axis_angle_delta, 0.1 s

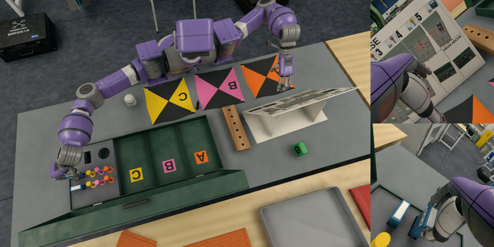R 452 -689 115, 1 0 -100, -9 -100 0, 45, tips 15 16 124, 23 76 125, 6 76 125, -10 42 56. L 338 378 151, 0 0 -100, -98 17 0, 96, tips 15 12 123, 21 -106 124, 4 -106 125, -13 -107 122. Base. Camera 749 -231 1022, -36 11 -93, 33 94 -2

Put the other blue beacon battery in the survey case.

right position: 0.0 0.0 -0.7; gripper: 3.0; thumb: 0.1 2.1 -0.4; index: -0.1 -1.1 -0.2; middle: 0.0 -1.1 -0.3; ring: 0.0 -0.1 0.0
left position: 0.0 0.0 0.0
